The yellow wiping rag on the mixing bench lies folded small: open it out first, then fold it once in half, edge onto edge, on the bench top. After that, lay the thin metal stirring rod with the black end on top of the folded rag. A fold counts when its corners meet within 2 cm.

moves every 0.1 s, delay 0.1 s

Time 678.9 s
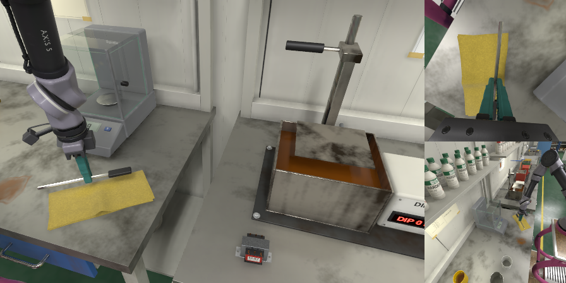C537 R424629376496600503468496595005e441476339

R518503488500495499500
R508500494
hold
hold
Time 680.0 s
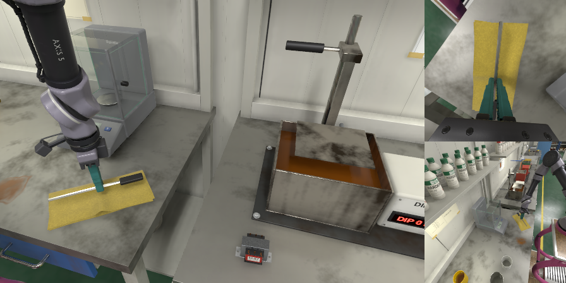C537 R429630373496600503464496593005e443476336

R499499500
R499500500
R498506499
R497512499
R497513499
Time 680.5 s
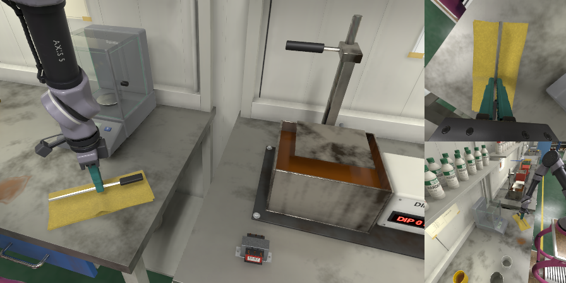C537 R429632372496600503464496593005e443478339

R497511499500500500500
R498508500
R498506500
R498503499
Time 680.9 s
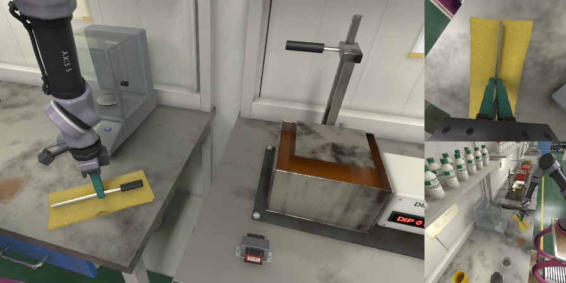C537 R428637373496600503464496593005e443481343

Re503502498
hold
hold
R499499499500500500528
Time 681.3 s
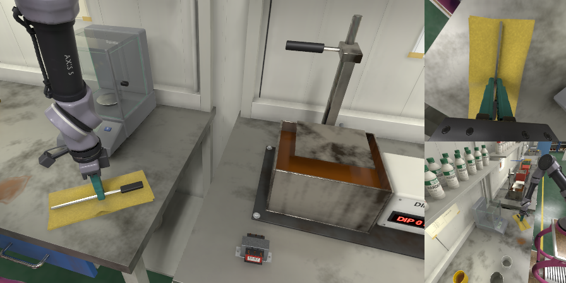C537 R428638372496600503464496593005e444482342

hold
hold
hold
hold
hold
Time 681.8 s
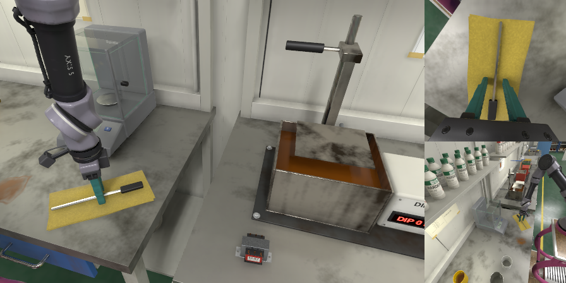C537 R428638372496600503464496593033e444482342

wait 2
R500492500
R500485500500500500507
R500478499
R499474499500500499514
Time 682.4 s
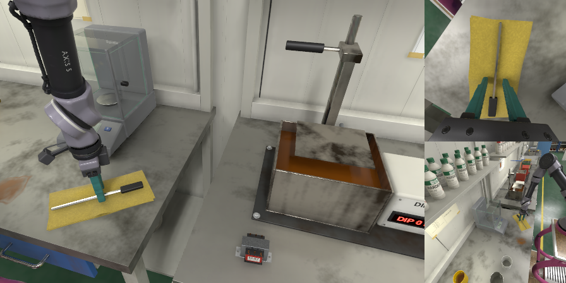C537 R428634372496600503464496593033e443478338

R499468499
R498463500500500500506
R499463499e497479467
R498467500e497482471
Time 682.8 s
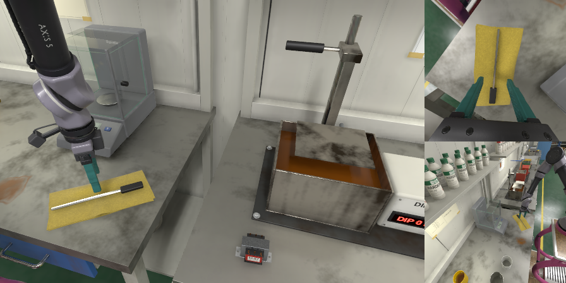C537 R428620372497600503464496593053e440468327

R498475500
R498483500
R499491500
R499497499500500500503
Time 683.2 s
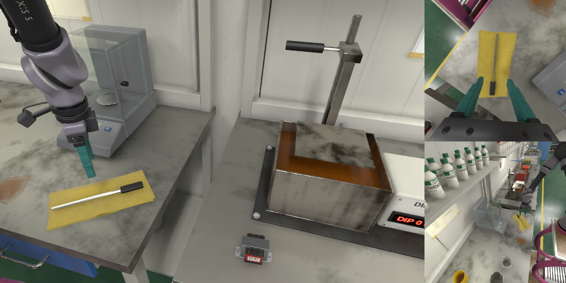C537 R428610372496600503464496593053e438463321

hold
hold
hold
hold
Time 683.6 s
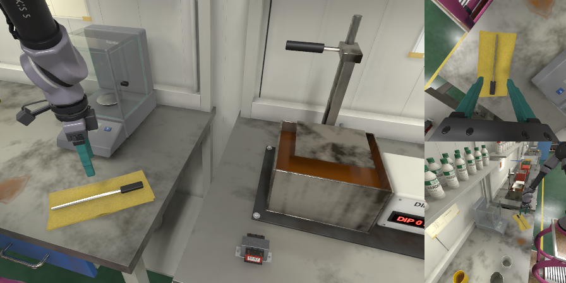C537 R428610372496600503464496593056e438464321

hold
hold
hold
hold
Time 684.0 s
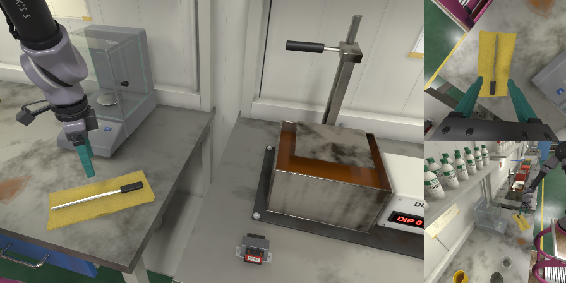C537 R428610372496600503464496593056e438464321

hold
hold
hold
hold
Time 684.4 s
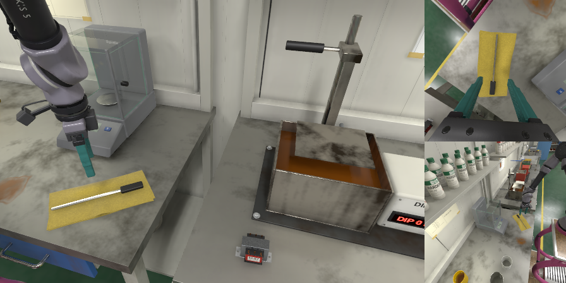C537 R428610372496600503464496593056e438464321

done
